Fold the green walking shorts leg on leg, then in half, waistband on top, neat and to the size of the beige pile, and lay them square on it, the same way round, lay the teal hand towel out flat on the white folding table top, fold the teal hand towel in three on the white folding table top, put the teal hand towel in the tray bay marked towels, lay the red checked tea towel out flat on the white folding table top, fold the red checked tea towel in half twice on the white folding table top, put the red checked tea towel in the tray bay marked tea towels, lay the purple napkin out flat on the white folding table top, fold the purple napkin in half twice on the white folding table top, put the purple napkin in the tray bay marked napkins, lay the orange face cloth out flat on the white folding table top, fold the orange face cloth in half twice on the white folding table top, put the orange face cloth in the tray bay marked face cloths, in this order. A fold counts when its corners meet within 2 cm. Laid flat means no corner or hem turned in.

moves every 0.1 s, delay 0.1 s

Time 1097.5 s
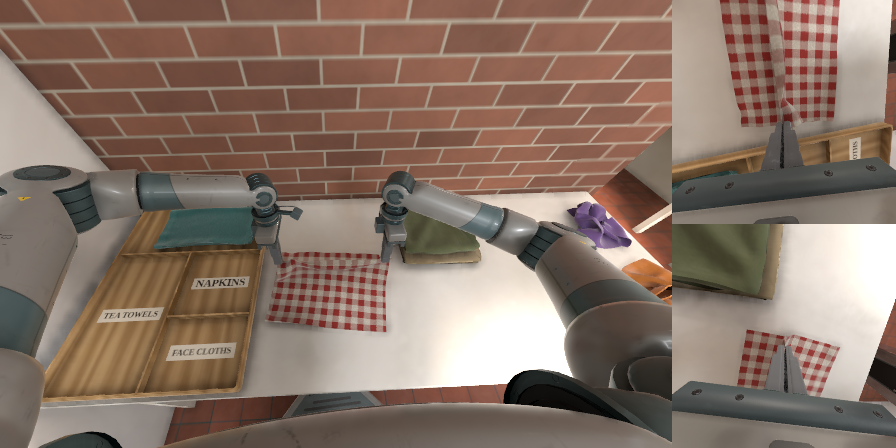C551 R536671350501599484504484401002e609607317 L452671348501599484505484401002e384573317 E493551

R500529521490500499500 L498528523491500500500
R500528522490500499500 L498529523490500500500
R499528522489500499500 L497529524489500500500
R498527523488500499500 L497530523488500500500
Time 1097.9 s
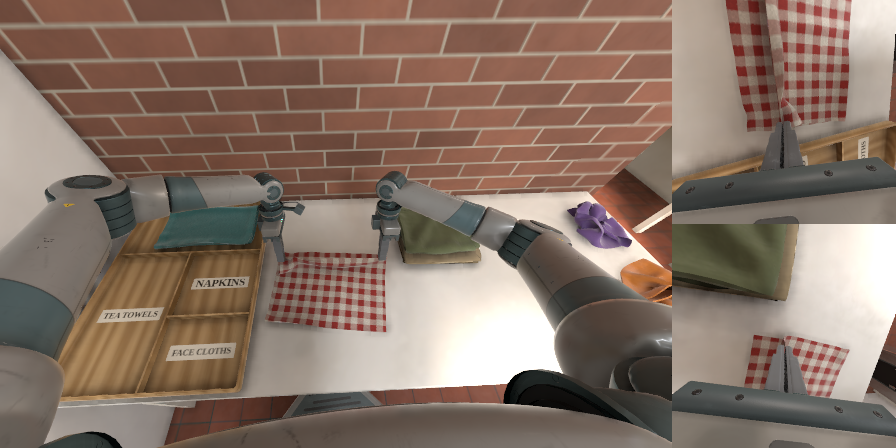C551 R536681357501596473504473404002e600609320 L451680356501596473505473404002e394580320 E493551

R499526522488500499500 L498528522488500500500
R499522519490500499500 L498524518490500500500
R500518514492499499500 L499518514492500500500
R500511508 L499511508
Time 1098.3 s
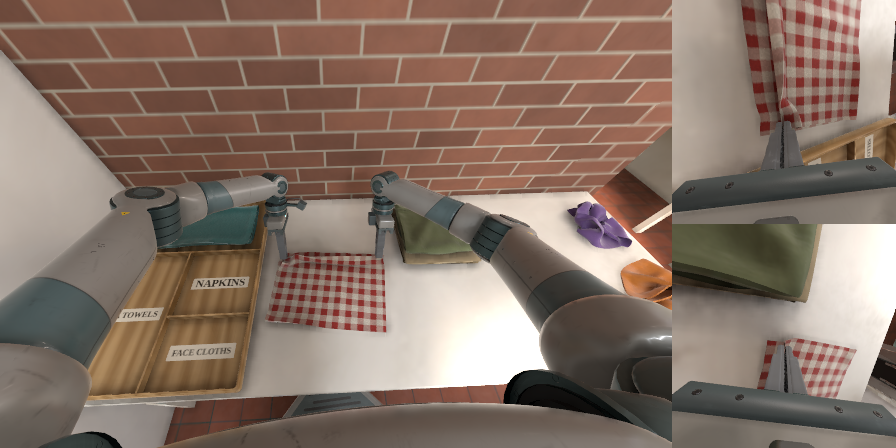C551 R536690365501591459504459409002e584610326 L451690363502591459505459409002e415591323 E493551

hold
L499501500
hold
hold
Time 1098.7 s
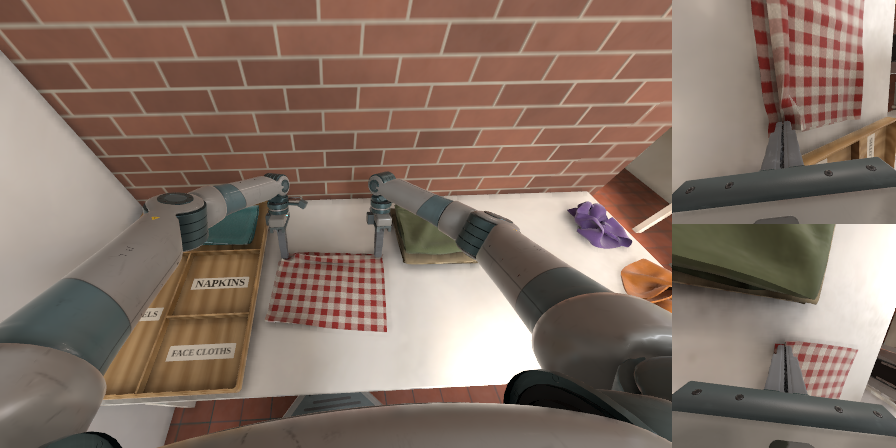C551 R536692367502590457505457410002e581610327 L451692365502590456505456410002e420593324 E493551

hold
R501500500 L499499502
L499499505
R501501500 L499499508
